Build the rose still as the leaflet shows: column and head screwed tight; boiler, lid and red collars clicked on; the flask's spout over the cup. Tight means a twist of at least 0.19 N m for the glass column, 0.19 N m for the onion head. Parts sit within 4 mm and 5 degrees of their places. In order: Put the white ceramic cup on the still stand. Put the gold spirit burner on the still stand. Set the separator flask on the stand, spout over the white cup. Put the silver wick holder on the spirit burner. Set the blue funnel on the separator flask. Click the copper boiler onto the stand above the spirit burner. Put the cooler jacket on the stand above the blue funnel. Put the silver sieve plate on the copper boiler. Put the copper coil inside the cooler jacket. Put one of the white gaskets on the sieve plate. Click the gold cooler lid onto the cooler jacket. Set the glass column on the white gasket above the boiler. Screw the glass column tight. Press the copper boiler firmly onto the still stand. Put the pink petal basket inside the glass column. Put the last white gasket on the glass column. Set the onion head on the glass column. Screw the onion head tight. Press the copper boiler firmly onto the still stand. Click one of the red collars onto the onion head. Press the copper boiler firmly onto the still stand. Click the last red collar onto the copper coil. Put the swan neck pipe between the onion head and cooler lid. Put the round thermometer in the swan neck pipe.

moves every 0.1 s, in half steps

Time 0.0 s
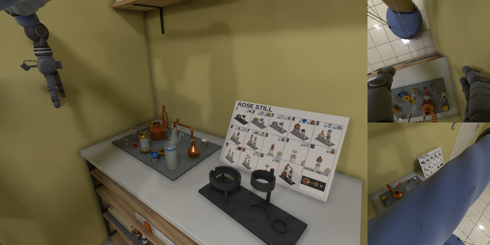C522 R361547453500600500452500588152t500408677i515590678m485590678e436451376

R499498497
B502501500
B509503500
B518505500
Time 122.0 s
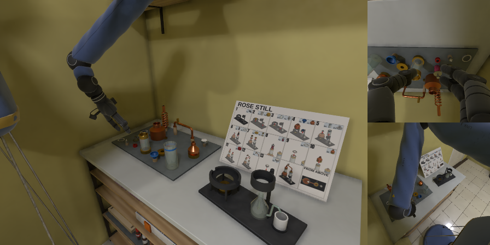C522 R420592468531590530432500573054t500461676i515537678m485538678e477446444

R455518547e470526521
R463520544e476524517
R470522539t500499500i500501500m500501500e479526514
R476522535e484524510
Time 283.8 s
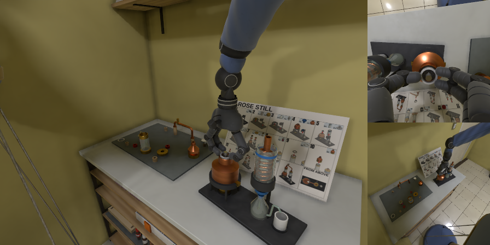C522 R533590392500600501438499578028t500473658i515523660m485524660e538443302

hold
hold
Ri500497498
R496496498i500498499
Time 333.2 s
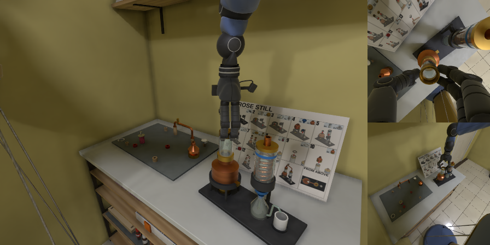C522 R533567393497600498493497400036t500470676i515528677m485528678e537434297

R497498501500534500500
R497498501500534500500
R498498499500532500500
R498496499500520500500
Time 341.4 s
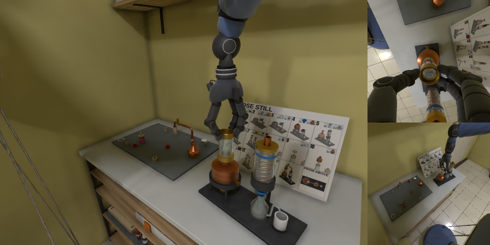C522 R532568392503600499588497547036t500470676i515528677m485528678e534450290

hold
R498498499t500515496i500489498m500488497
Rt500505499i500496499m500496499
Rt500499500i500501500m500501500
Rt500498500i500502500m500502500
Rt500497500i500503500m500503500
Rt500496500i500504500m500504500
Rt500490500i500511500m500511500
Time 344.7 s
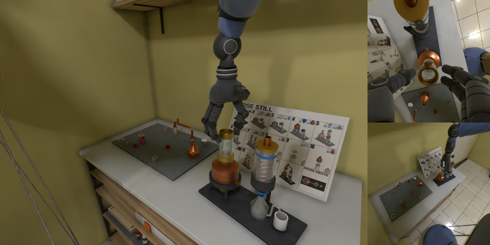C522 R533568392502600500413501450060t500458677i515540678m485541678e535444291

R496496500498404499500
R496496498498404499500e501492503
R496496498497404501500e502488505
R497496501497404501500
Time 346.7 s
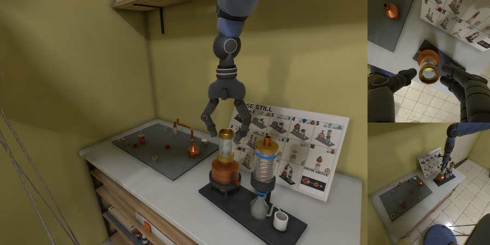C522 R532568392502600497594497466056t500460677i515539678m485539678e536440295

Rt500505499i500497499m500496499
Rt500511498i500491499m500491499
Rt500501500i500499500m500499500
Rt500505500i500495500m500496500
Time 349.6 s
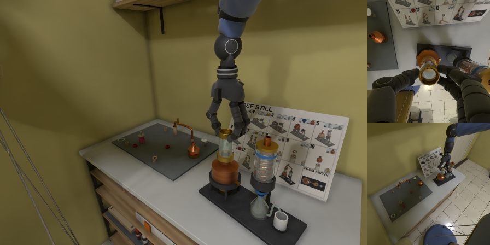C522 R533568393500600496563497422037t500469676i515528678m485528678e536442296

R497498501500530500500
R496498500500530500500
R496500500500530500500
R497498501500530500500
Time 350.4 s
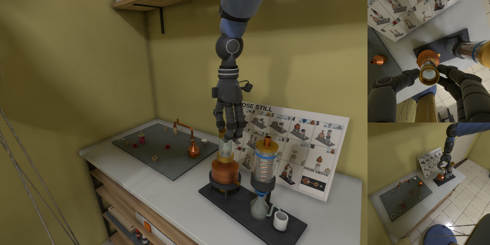C522 R533568393499600496524497403037t500469676i515528678m485528678e536444295

R497498501500530500500
R497500501500530500500
R497498501500530500500
R497498501500530500500
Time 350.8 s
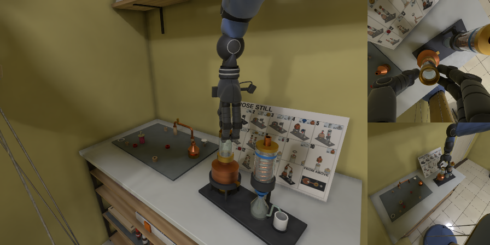C522 R533568393498600497501497400037t500469676i515528678m485528678e536444294

R497500501501530498500
R497498501501530498500
R497498501500530500500
R497498501500530500500
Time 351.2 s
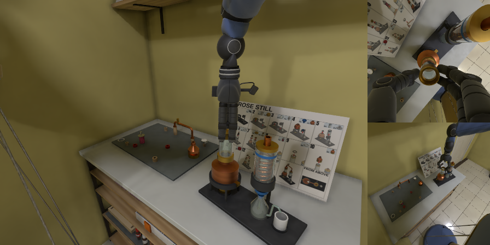C522 R533568392497600497479497402037t500469676i515528678m485528678e535445294

R497498501500530500500
R497498501500528500500
R497498501500530500500
R497500501501530498500
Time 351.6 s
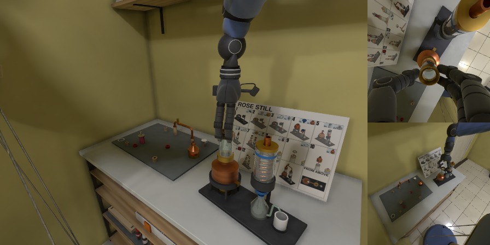C522 R533568393496600498458497409037t500469676i515528678m485528678e535446293

R497500501501530498500
R497498501500530500500
R497498501500530500500
R497498501500528500500
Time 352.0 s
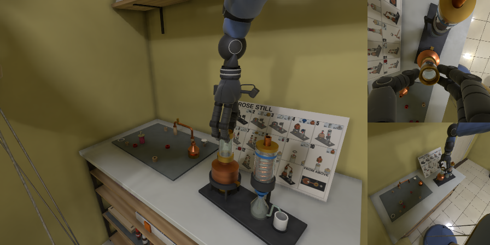C522 R533568392496600499439497421037t500469676i515528678m485528678e535447292

R497498501500530500500
R497498501500530500500
R498498499501530498500
R496500498501530498500
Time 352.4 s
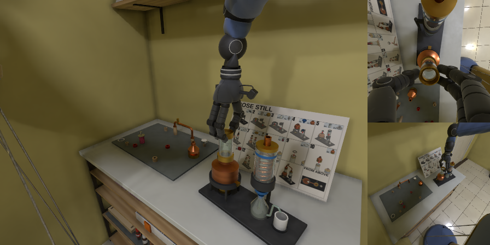C522 R534568392496600500423497436037t500469676i515528678m485528678e535447291

R496498498500530500500
R497498501500530500500
R499498502500528500500
R497498501500528500500
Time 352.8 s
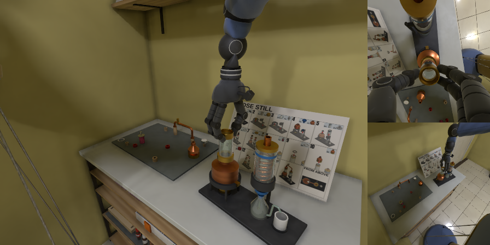C522 R534568392496600500411497454037t500469676i515528678m485528678e534448290

R498498499500530500500
R498498499501530498500
R498498499501530498500
R496498500500530500500
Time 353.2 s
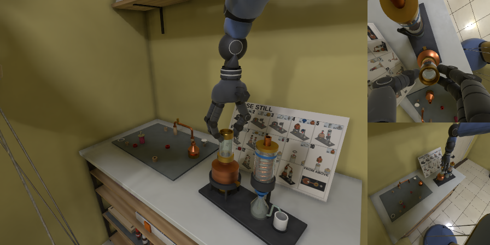C522 R534568392497600501403497475037t500469676i515528678m485528678e534449289

R497500501500530500500
R497498501500530500500
R497498501500530500500
R497498501500530500500
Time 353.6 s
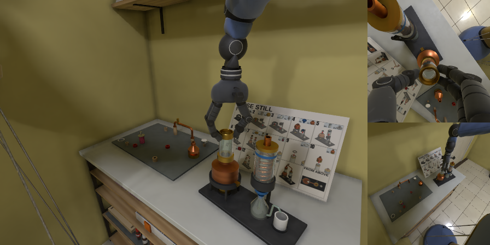C522 R534568392497600502400497497037t500469676i515528678m485528678e534449289

R498498499500530500500
R496500498501530498500
R496498500501530498500
R497498501500530500500
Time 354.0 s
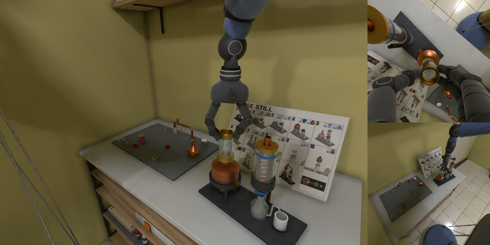C522 R533568392498600503402497520037t500469676i515528678m485528678e533450287

R497498501500528500500
R497498501500530500500
R497500501500530500500
R498498499500530500500
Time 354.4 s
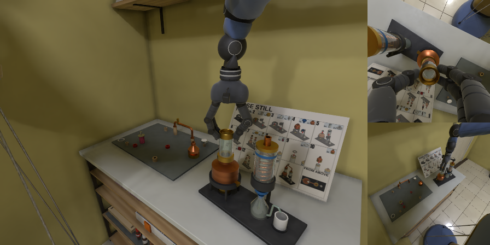C522 R533569392498600503409497541037t500469676i515528678m485528678e533451287

R496498498500530500500
R497500501500530500500
R497498501500530500500
R498498499500530500500
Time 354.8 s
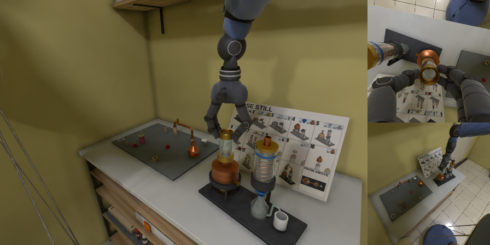C522 R533569391499600504420497560037t500469676i515528678m485528678e533451287

R498500499500530500500
R497498501498528499500
R497498501498528499500
R498498499500530500500
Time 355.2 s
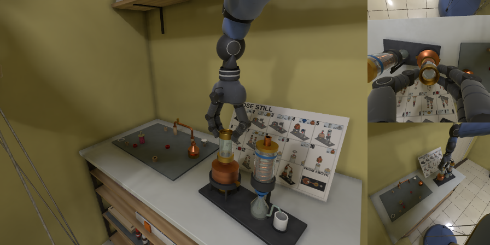C522 R533569391500600503435497576037t500469676i515528678m485528678e533452287

R496498498500530500500
R496498498500530500500
R496500500500530500500
R497498501501530498500
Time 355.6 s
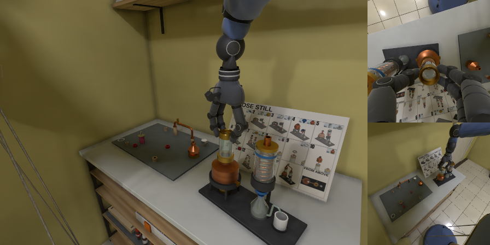C522 R533569391500600503453497588037t500469676i515528678m485528678e533453286

R497498501501526498500
hold
hold
R498498499500500500500
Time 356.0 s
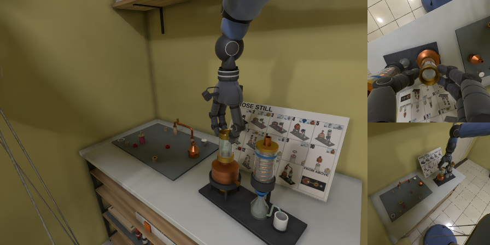C522 R533569391501600504464497593037t500469676i515528678m485528678e532453286

R498498499500510500500
R498498499500522500500
R497498501500528500500
R497498501500530500500
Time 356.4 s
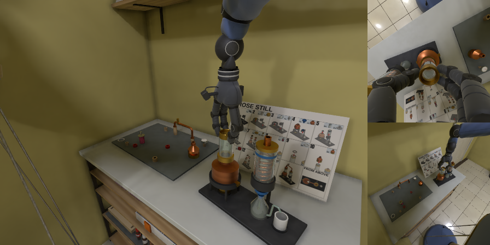C522 R533569391501600504476497597037t500469676i515528678m485528678e532453286

R496498500500530500500
R496500500500530500500
R496498500500530500500
R497498501500528500500
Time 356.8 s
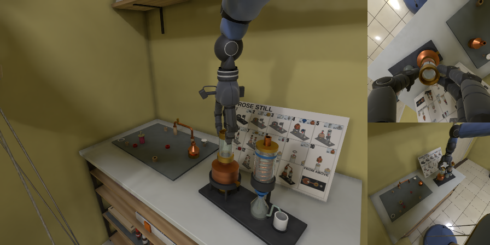C522 R533569391502600503499497600037t500469676i515528678m485528678e532454286

R497498501500528500500i500487496m500485495
R496498500500530500500
R496498500500530500500t500518494i500486496
R496498500500530500500
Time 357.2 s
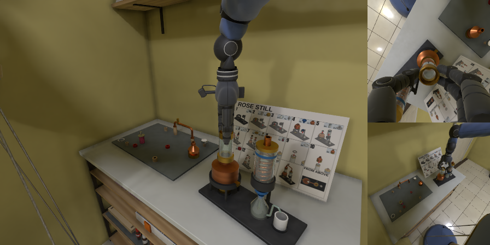C522 R533569391502600503520497598037t500469676i515528678m485528678e532455286

R496498500498530499500t500517495
R496498500498530499500t500513496i500490497m500488496
R497500501500530500500t500512497i500490498m500489497
R496500498500530500500t500514496i500489497m500487496
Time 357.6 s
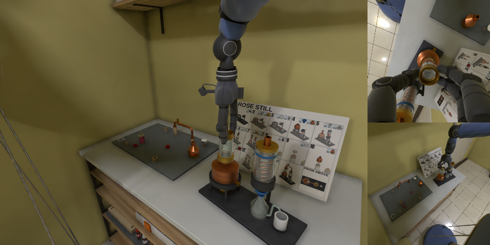C522 R532569392503600501542497591037t500468676i515528678m485528678e532456287

R496498498500530500500t500517495i500488497m500486496
R496498500500530500500t500519494i500486496m500485495
R496498500500530500500
R496500500501528498500
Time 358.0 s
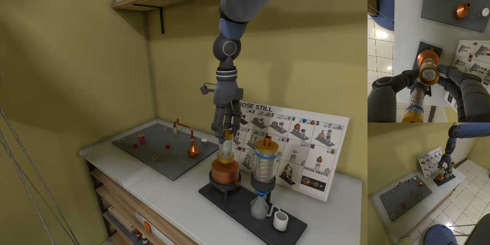C522 R532569392503600501561497579037t500469676i515528678m485528678e532456287

R496498500501528498500t500518494
R496498500500530500500
R497498501500530500500t500517495
R497498501500530500500
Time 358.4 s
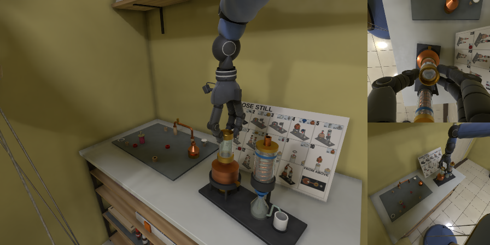C522 R532569392504600501576497565037t500469676i515528678m485528677e532457288

R496498500500530500500t500518494
R496498500500530500500
R496500500500528500500
R496498500500528500500
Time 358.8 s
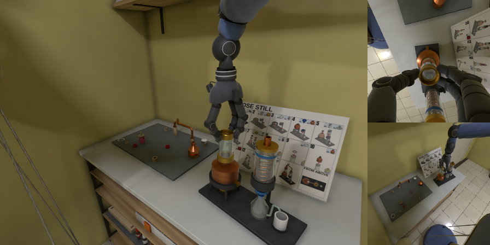C522 R532569392503600500589497546037t500469676i515528678m485528677e532458288

R496498500498520499500
hold
R497498501500502500500
hold
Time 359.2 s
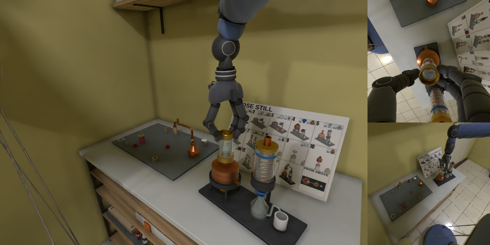C522 R532569392503600499592497538037t500469676i515528678m485528677e532458289

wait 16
Rt500509498i500493498m500492498
Rt500501500i500499500m500499500
Rt500499500i500501500m500501500
Rt500498500i500503500m500503500
Rt500497500i500504500m500504500
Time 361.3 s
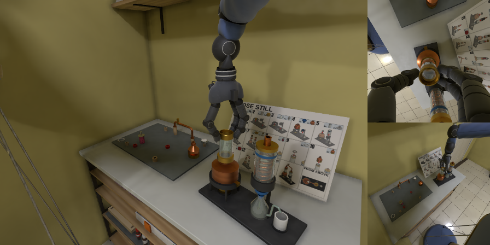C522 R532569392503600499592497538042t500466676i515530678m485530678e532458289

Rt500492500i500510500m500509500
Rt500490500i500510500m500510500
Rt500494500
Rm500504500
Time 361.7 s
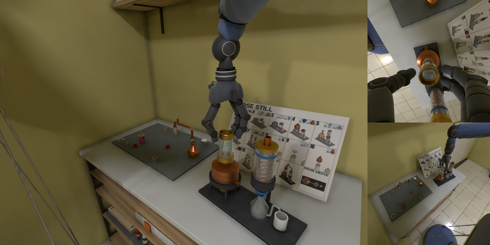C522 R532569392503600499592497538060t500458676i515540678m485540678e532458289

Ri500501500
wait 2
R496498498500484500500e503486499
R496498498500466500500e504476500
R498496499500442500500e502480496
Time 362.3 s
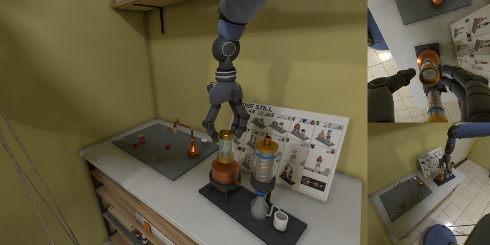C522 R532569392503600500587497549060t500458676i515540678m485540678e533456289

R496496498500424500500e499490493
R496496498500412500500e498494490
R498496499500408500500e498496490
R500494500500406500500e498494490
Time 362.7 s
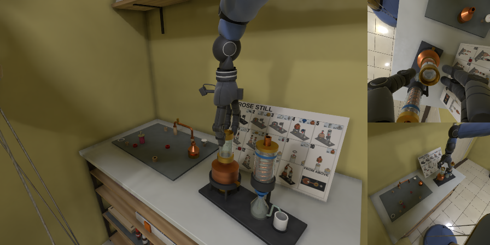C522 R532569391503600501543497590060t500458676i515540678m485540678e533454288

R498496499500406500500e498494490
R497496501500406500500e499494493
R499496502500406500500e500494496
R499496502500406500500
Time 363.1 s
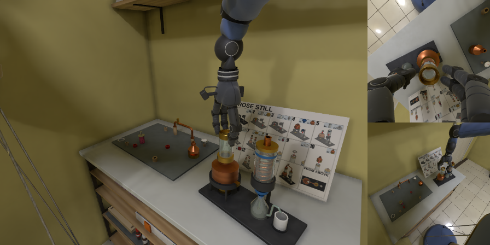C522 R533569391501600503474497597060t500458676i515540678m485540678e533452287

R498498499500406500500
R498498499500406500500
R497496501500406500500
R496496503500406500500e503492504
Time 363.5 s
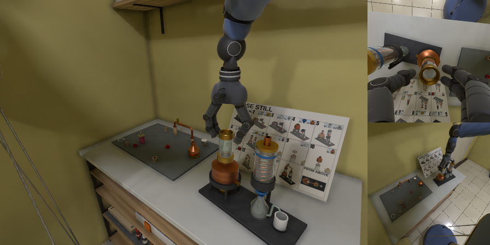C522 R533569391499600503418497557060t500458676i515540678m485540678e533452287

R498496504500404500500e504490506
R498496504500402500500e504494506
R496496503500402500500e504496506
R497496501500402500500e503496508
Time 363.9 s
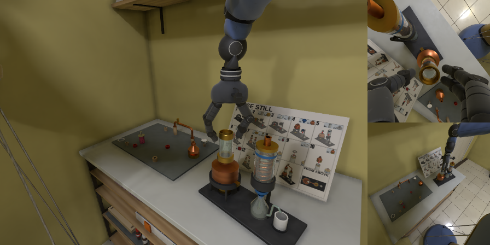C522 R534569392497600502401497489060t500458676i515540678m485540678e534450289

R497494501500402500500e503494508
R496496500500402500500e503496508
R496498500501406498500e503498508
R496498500501410498500e503496508
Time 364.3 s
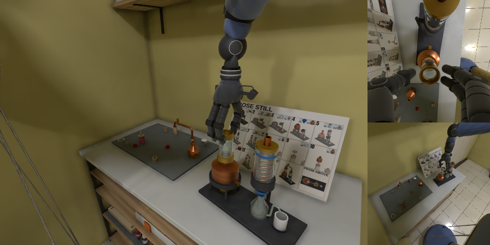C522 R533569392496600499433497426060t500458676i515540678m485540678e534449291

R497496501500426500500
R497496501500450500500
R497496501500472500500
hold
